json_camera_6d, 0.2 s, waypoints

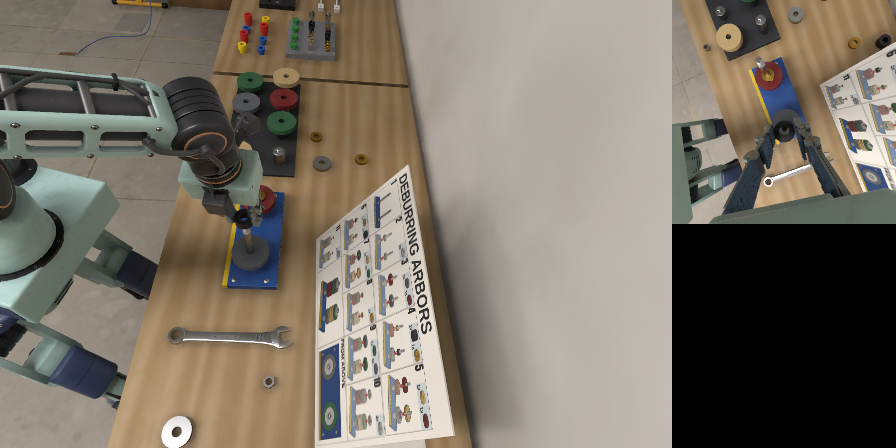R -163 -17 674, -5 33 94, 99 13 1, 32. Base. Camera 758, 9 -55 -83
{"arm": {"position": [-0.163, -0.017, 0.674], "rotation": [0.121, -0.934, 0.335, 0.991, 0.130, 0.006], "gripper": 0.032}, "base": [0.000, 0.000, 0.000]}

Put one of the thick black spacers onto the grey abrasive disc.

{"arm": {"position": [-0.165, -0.006, 0.689], "rotation": [0.120, -0.934, 0.337, 0.991, 0.130, 0.007], "gripper": 0.022}, "base": [0.000, 0.000, 0.000]}
